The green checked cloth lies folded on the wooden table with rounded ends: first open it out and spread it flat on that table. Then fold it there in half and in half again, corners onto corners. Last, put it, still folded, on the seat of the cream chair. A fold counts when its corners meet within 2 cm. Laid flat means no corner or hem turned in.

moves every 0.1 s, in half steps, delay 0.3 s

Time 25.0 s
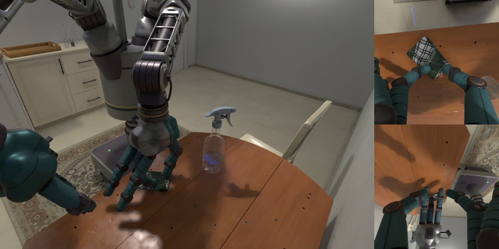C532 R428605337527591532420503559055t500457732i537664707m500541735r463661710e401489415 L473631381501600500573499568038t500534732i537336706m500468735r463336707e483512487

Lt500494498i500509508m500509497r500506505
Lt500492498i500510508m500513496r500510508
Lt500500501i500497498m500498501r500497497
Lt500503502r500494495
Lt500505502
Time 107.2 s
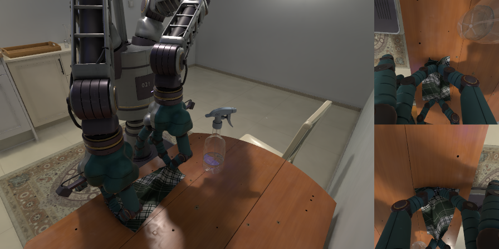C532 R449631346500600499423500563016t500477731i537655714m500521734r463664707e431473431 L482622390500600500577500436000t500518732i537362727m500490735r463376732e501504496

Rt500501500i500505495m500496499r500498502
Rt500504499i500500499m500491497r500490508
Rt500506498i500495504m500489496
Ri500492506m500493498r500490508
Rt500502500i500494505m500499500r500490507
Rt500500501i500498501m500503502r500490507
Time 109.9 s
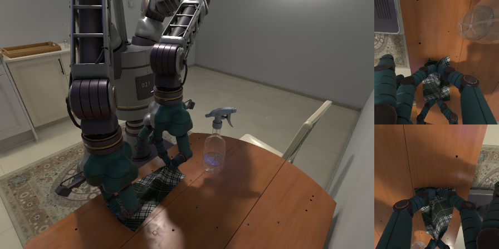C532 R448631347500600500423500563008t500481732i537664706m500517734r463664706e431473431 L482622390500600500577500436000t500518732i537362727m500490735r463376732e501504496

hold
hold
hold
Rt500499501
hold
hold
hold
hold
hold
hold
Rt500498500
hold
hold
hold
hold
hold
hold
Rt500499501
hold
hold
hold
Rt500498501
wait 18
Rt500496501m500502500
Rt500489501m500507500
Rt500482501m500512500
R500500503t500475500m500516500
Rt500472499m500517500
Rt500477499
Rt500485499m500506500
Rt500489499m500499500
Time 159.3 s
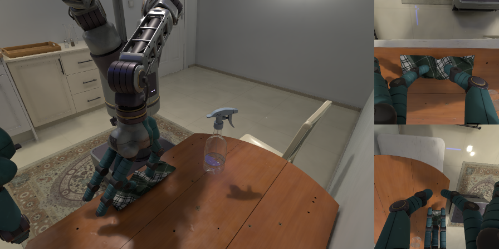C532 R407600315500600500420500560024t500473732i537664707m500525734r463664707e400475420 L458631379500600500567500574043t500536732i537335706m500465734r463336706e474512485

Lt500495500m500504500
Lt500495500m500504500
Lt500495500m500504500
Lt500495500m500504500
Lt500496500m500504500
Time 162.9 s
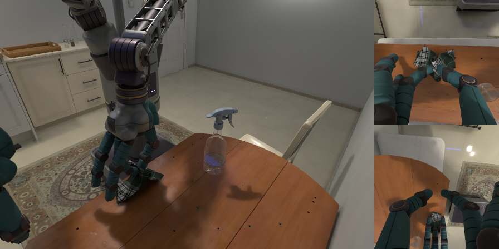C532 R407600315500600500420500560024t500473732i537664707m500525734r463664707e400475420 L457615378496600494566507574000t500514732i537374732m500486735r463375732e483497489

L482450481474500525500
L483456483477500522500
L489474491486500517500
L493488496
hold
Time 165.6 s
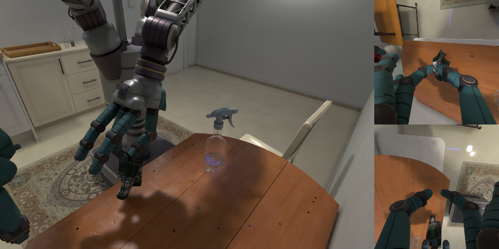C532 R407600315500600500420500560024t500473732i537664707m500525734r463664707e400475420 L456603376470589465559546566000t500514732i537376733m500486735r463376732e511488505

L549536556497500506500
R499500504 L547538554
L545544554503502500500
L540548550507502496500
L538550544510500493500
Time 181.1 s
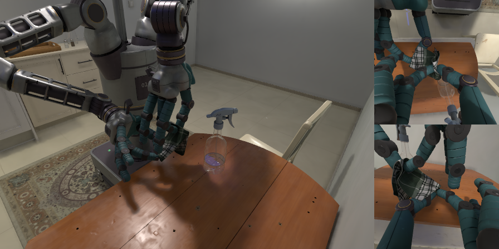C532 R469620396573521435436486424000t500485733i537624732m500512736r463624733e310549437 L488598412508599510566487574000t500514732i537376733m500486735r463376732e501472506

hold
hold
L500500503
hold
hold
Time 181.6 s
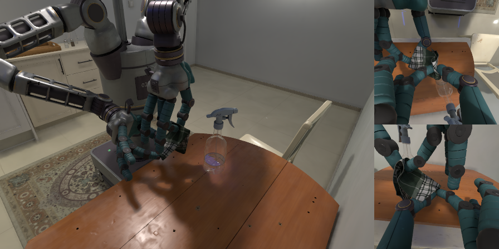C532 R469620396573521435437486424000t500485733i537624732m500512736r463624733e310549437 L488598412509599511566486574000t500514732i537376733m500486735r463376732e500473505

hold
hold
hold
hold
hold
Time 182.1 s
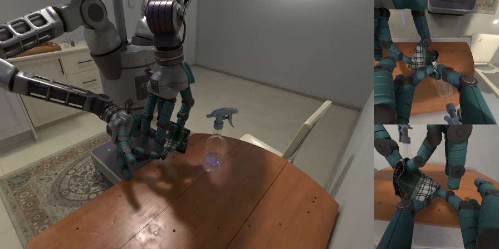C532 R469620396574521435437486424000t500485733i537624732m500512736r463624733e310549437 L488598412509599511566486574000t500514732i537376733m500486735r463376732e500473505

R486498486499498501500 L486500488490500507500
R471498467497498503500 L472498471481500515500
R457496447497498506500 L460496456474500522500
R451498441497498506500 L454496447470500526500
R449496436496498507500 L451498444469500528500
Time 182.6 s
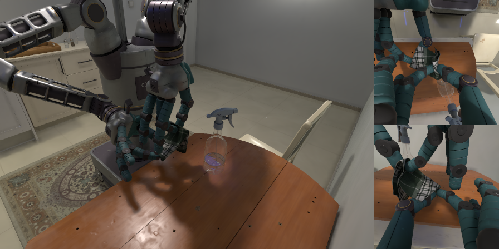C532 R467620393574521436438485423000t500485733i537624732m500512736r463624733e308546438 L485598409504600505566493574000t500514732i537376733m500486735r463376733e502472507

R447498437496500507500 L453502446469500528500
R447502437496500507500 L453506446471500525500e542534512
R447506437496500507500 L453514446474500522500e534542503
R447510437494500506500 L453518446477500519500e524546496
R454508444496500504500 L458520451479500518500
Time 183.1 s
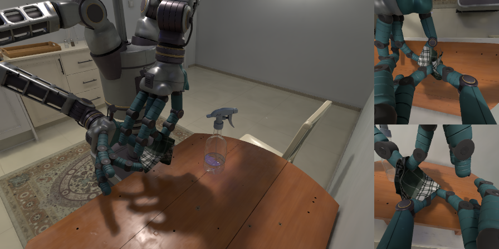C532 R455619377574523437440479423000t500485733i537624732m500512736r463624733e302533440 L473598394484597482565524572000t500514732i537376733m500486735r463376733e512475511

R475510471497500506500 L479524479481500515500
R500508500497500506500 L507530510486500511500
R524508527496500507500 L529534536487500510500
R529510536497502508500 L538536544489500508500
R531512540498500507500 L540540547491500508500
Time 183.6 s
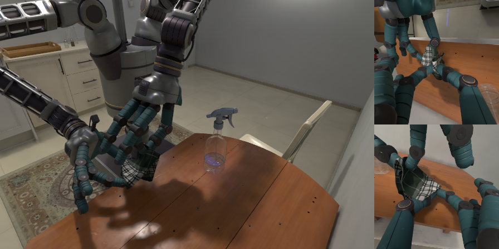C532 R447622367574525438443475422000t500485733i537624732m500512736r463624733e299530442 L466604385472591468561542567000t500514732i537376733m500486735r463376733e518483512

R531510537498500507500 L536542546494500506500
R528512537498498510500 L535546544
R528510534497498511500 L532546541500500503500
R525512534497496511500e529492478 L532548539501500501500
R525510534497496508500 L531548537503500500500
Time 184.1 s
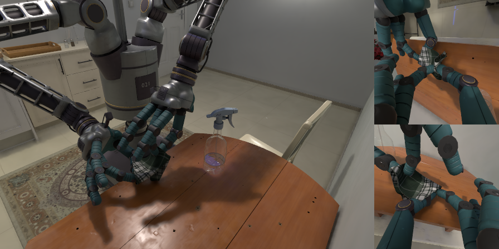C532 R453624375572528437444469423000t500485733i537624732m500512736r463624733e306529437 L474614395468587462558550564000t500514732i537376733m500486735r463376733e531486522

R524508533498496507500 L526544533506500497500e513520507
R522508531500498508500 L524542533507500496500
R521506527501498507500 L519536526506500494500
R517502523500498506500 L517528520504500496500
R507502516 L508518514
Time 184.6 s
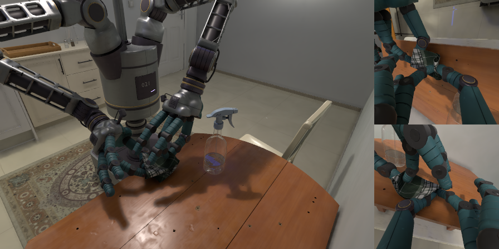C532 R459627383571532438449463422000t500485733i537624732m500512736r463624733e312529432 L482625404468588464558548566000t500514732i537376733m500486735r463376733e536491526

R504500507 L503508509501500499500
hold
hold
hold
hold
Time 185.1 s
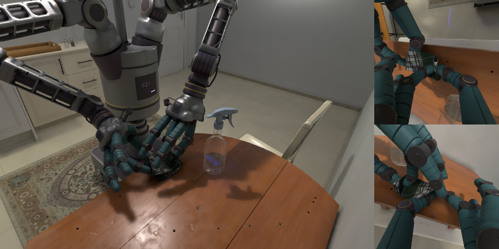C532 R462627386571534438450462422000t500485733i537624732m500512736r463624733e315528430 L484629406470589466559546566000t500514732i537376733m500486735r463376733e536492525

hold
R499500501 L500500503
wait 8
Li500500499
Lt500493496i500490494m500514493r500490495
Lt500505498i500478488m500500497r500478488
L501500504t500512500i500469482m500490499r500472483
Lt500514500i500473482m500488500r500475483
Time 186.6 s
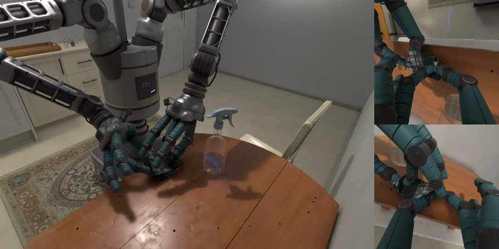C532 R462627386571534438450462422000t500485733i537624732m500512736r463624733e315528430 L484629406470589466559545567000t500514732i537374731m500486735r463374732e536492525

Lt500511501i500482486r500480485
Lt500505501m500496501
Lt500501500i500494494
hold
Li500495496
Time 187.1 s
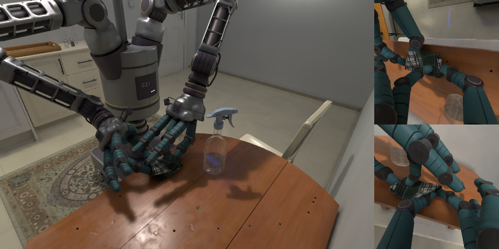C532 R462627386571534438450462422000t500485733i537624732m500512736r463624733e315528430 L484629406470589466559545566024t500527732i537340710m500475734r463337708e536492526

L501500504i500496496
Lt500501501i500496496
L503500506
L503500506
L504500507
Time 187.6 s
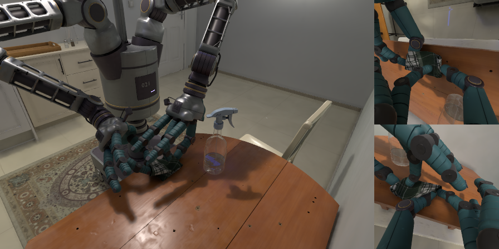C532 R462627386571534438450462422000t500485733i537624732m500512736r463624733e315528430 L485629407470589466559545567024t500527732i537337707m500475735r463336707e536491526

L504500507
L506496509
L506486511
L506470511
L505456514
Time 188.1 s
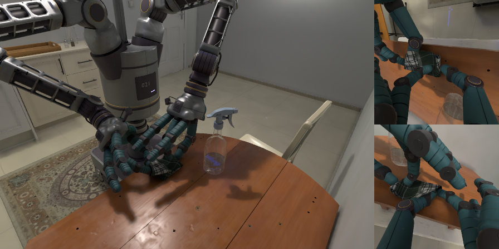C532 R462627386571534438450462422000t500485733i537624732m500512736r463624733e315528430 L486629408470589466559545567025t500528732i537336707m500475735r463336707e537491527

L504446516
L503444523501502499500
L502444525503502497500
L504452527504500496500
L501460524506500497500
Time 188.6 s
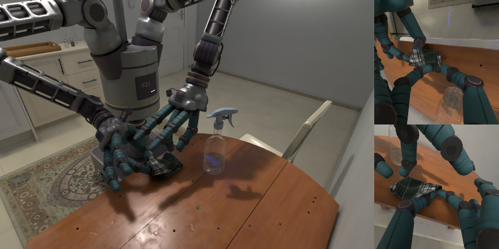C532 R462627386571534438450462422000t500485733i537624732m500512736r463624733e315528430 L487618411470589466560545566025t500528732i537336707m500475735r463336707e538482532

L501478516
L501492507
hold
hold
hold
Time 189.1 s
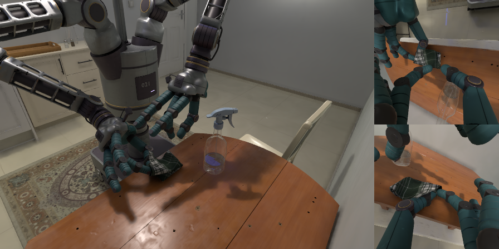C532 R462627386571534438450462422000t500485733i537624732m500512736r463624733e315528430 L488610416472591468561542567025t500528732i537336707m500475735r463336707e536474535

hold
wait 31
R498500507504502493500
R497500514510506487500
R495502521514508480500
R498500524514510478500
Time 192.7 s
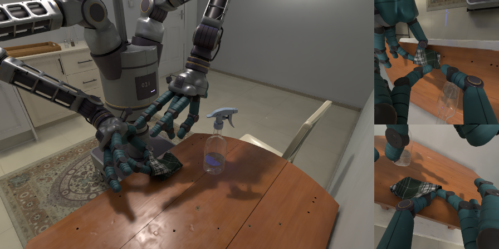C532 R462627386571534438450463422000t500485733i537624732m500512736r463624733e314529430 L488610416472591468561542567025t500528732i537336707m500475735r463336707e537475535

R498502524516510476500
R498502524514508478500
R500502523514506480500
R500502520512506483500
R501500513506502489500
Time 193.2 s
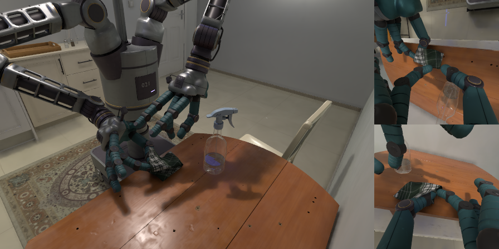C532 R461628391572530437439484423000t500485733i537624732m500512736r463624733e307540437 L488610416472591468561542567025t500528732i537336707m500475735r463336707e537475535

hold
hold
hold
R500500503497500500500i500501500r500500499
R499500501494500503500t500510495i500511495m500485492r500510495
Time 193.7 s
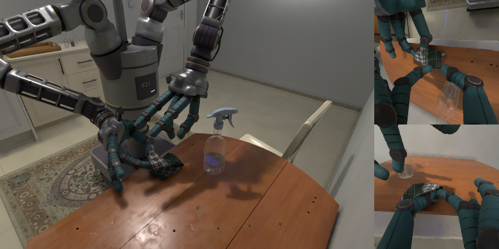C532 R461628393573527437436493423000t500485733i537624732m500512736r463624733e304546441 L488610416472591468561542567025t500528732i537336707m500475735r463336707e537475535

R499500501491498503500t500500498i500526486m500498497r500525486
R499498501491498503500t500493499i500525485m500506499r500529482
R493500501491498503500t500492500i500521486m500507500r500525483
R489500500492498500500t500492500i500518486m500508500r500517487
R483504497492498500500t500496500m500504500r500511492
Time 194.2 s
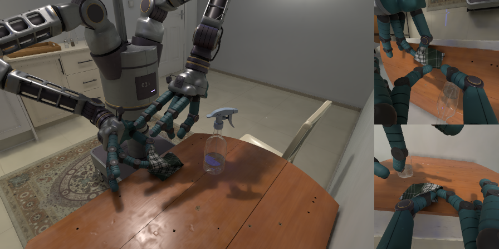C532 R461628393573525436437488423004t500482731i537649719m500515734r463650718e305546441 L488610416472591468561542567025t500528732i537336707m500475735r463336707e537475535

R477504497493498498500t500499500m500501500
R473504495493500498500
R473504495493500498500
R476502495492498500500
R476502495492498500500
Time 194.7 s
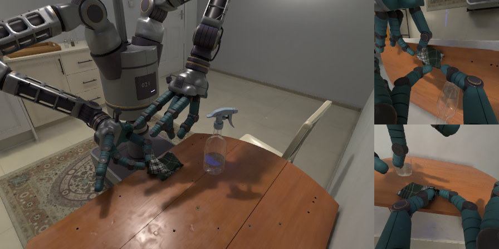C532 R456628392574521436438483424015t500477732i537664707m500520735r463664707e301547444 L488610416472591468561542567025t500528732i537336707m500475735r463336707e537475535

R472502494e479498521
R468502492
R462500492
R462500492497500500500
R461502491 L500500503
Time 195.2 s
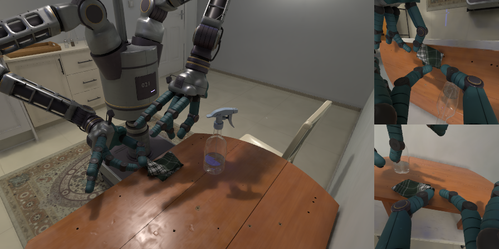C532 R449629390574518435439480424014t500477732i537664707m500520735r463664707e296547449 L488610416472591468561542567025t500528732i537336707m500475735r463336707e537475535

R461500491
R458496491503500500500
R455492491504502501500
R452478491510502504500
R448470492515502507500
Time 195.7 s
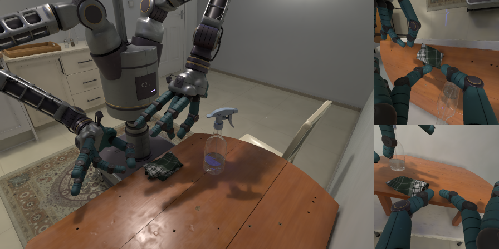C532 R440628388574518436439480424014t500477732i537664707m500520735r463664707e290542454 L488610416472591468561542567025t500528732i537336707m500475735r463336707e537475535

R452464494517502509500
R460470497515502507500
R477480500
hold
hold
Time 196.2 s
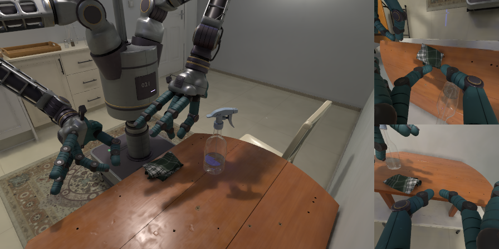C532 R427621385572531438438487423014t500477732i537664707m500520735r463664707e286520456 L488610416472591468560542568025t500528732i537336707m500475735r463336707e537475535

hold
R499500501500500500500
R499500501
hold
R499500496501498501500 L496502499497510494500t500494500m500506500
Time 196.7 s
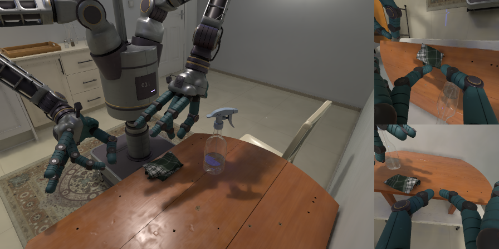C532 R427621385572531438438487422014t500477732i537664707m500520735r463664707e286518457 L488610416472591468561542567025t500528732i537336707m500475735r463336707e537475535

R492498483506492500500 L487502490496530484500
R485496470510486502500 L476502481496548476500t500494500m500506500e478520457
R476498461513482502500 L469502474499560470500t500494500m500506500
R475498460513482502500 L469504474498562469500t500494500m500506500
R474500461511484500500e503480500 L471504476499558473500t500494500m500506500
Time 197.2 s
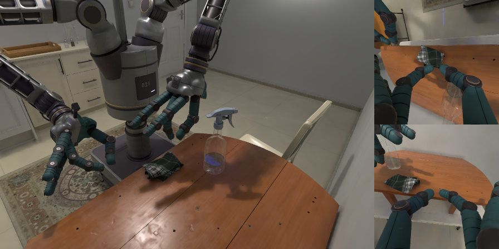C532 R425620381575534444443491418014t500477732i537664707m500520735r463664707e285514458 L485610413475593473579536550013t500522732i537336707m500481735r463336707e535477532

R475500466508486500500e532448466 L475504480499554476500t500494500m500506500
R479500464508484500500e559424440 L476504478500556477500t500497499m500502499
R481500460511482500500e577420428 L471506476500564477500t500496498i500502502m500506497r500501501
R479500459513482499500e582432429 L465508470502568476500t500492497i500509508m500512495r500505505
R481498463511484500500e572450442 L464512468503568477500t500488495i500510508m500518492r500511509
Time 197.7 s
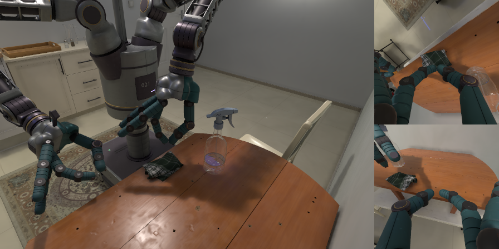C532 R420620372583538460457499410014t500477732i537664707m500520735r463664707e290505454 L479611407484597484599516501000t500515732i537336707m500488735r463336707e526482519

R483498471508486500500 L461514466506560480500t500492497i500510508m500512495r500511509
R489498480506490500500 L457522464506548483500t500499499i500510508m500502499r500510508
R493500487503494500500 L454528458504536487500i500510507r500510507
L452534457504528490500t500499499i500509506r500507505
L457534458504524490500t500499499i500502501r500503502
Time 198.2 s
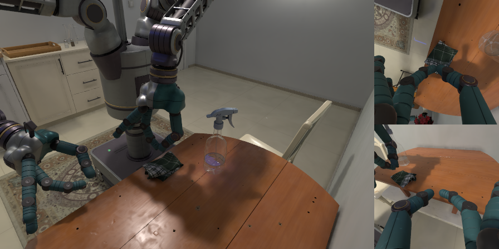C532 R416620365588540474468507405014t500477732i537664707m500520735r463664707e305494441 L470614399493600494588503453000t500513731i537348717m500490734r463348717e511492504

R500500503500502500500 L461536460503522492500i500502501r500501501
L474534467500516492500i500500499r500500499
L493530482m500502499r500499499
R501498501 L510524493i500498499r500499499
L517518497i500498499r500501500
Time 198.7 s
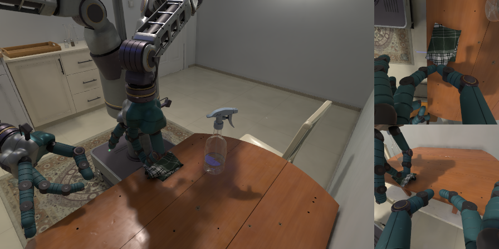C532 R415620364588540474469508405014t500477732i537664707m500520735r463664707e306494440 L460622389499600502575502434000t500514731i537357723m500489734r463355722e491505491

L514512497t500497499i500498499m500505498r500501500
L513512499t500492497i500501501m500512495r500502501
L513510499t500488495i500507504m500518492r500507504
R500500503 L514512500500500500500i500511506r500511506
L513510499i500511506r500511506
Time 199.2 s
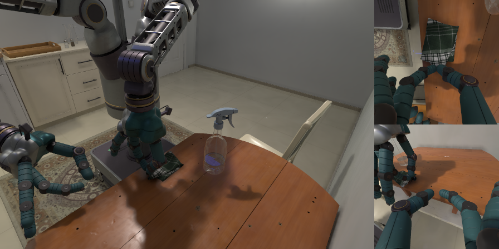C532 R415620364588540474469508405014t500477732i537664707m500520735r463664707e306494440 L463627387500600500575500434000t500514731i537355721m500490733r463356721e491508490

L513512499t500488496i500511506r500510505
L513510499i500510505r500508504
L511510500r500507504
L507506502i500504502r500505503
Lt500489495i500502501
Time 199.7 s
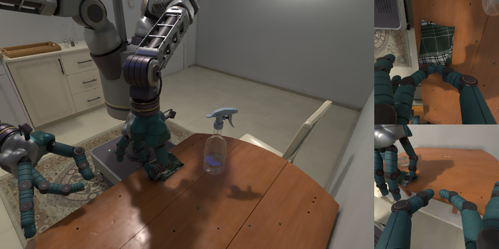C532 R415620364588540474469508405014t500477732i537664707m500520735r463664707e306494440 L466630386500600500575500434000t500513731i537371730m500490733r463370729e490511490

L501500501
hold
Lr500501500
hold
L500496503
L500484503e499504499
L496470501e497496500
L490458498e489488497
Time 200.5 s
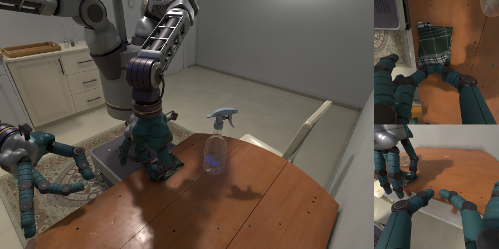C532 R415620364588540474469508405014t500477732i537664707m500520735r463664707e306494440 L467630385500600500575500434000t500512731i537375732m500490734r463376732e490512490

L483452494i500501500
L477450491
L479460493
L487476496
hold
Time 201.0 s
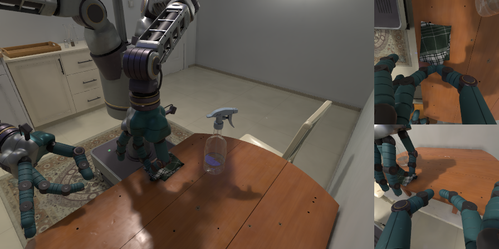C532 R415620364588540474469508405014t500477732i537664707m500520735r463664707e306494440 L465620384500600500575500434000t500512731i537376732m500490734r463376732e489507490

hold
R483494522506498500500 Lt500493497i500507503m500512495r500507503
R467490543511498500500e497472511 Lt500499499i500511504m500504499r500511504
R457496562523496500500e507462507 Lt500500499i500498499m500502499r500498499
R464508572533492499500e521470493 Lt500500499i500485494m500502499r500485494
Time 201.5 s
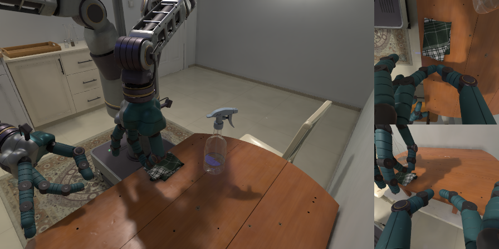C532 R416620364588540474469508405014t500477732i537664707m500520735r463664707e306493440 L463617383500600500575500434000t500512731i537376732m500490734r463376732e487506489

R478520572542490498500e539486474 L500502503i500479491m500502499r500479491
R489530572551488498500t500503500m500497500e546506461 Li500483492m500502499r500483492
R501536566555486499500t500505500m500495500e563516447 Li500489494r500489494
R509540558555484499500m500495500e583528433 Li500493496r500493496
R522542546555484499500t500505500m500495500e603542422 Li500496497r500496497
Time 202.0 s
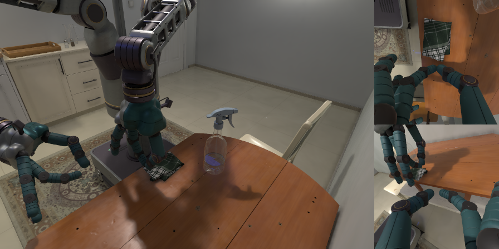C532 R408621380589544489473533410014t500478732i537664707m500520735r463664707e311487439 L463617383500600500575500434000t500515731i537365728m500489734r463366728e488506489

R533544534554486501500t500505500m500495500e613556421 Lr500497498
R538544525549486502500t500505500m500495500e616566427 Li500498499
R539542520547488502500t500505500m500496500e615572435
R535538519541490502500t500503499i500499500m500495498r500499501e627572441
R528530515530492502500t500504498i500493506m500494497r500490508e645560448 L499500504
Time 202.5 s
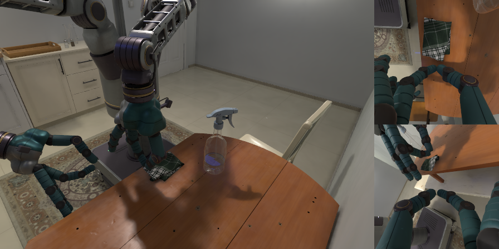C532 R412632393589540522483574435000t500485732i537664707m500512735r463664707e333498422 L463617383500600500575500434000t500514731i537356722m500489734r463355722e488506489

R524526513524494502500t500503499i500491507m500494498e658556458 L499500504i500500499
R521518507518494502500t500503499i500490508r500490508e657558470
Ri500490507r500491507e606546483 Li500500499
R508504500i500491506r500492506
R501502501500500500500t500502499i500494504m500496498r500494504
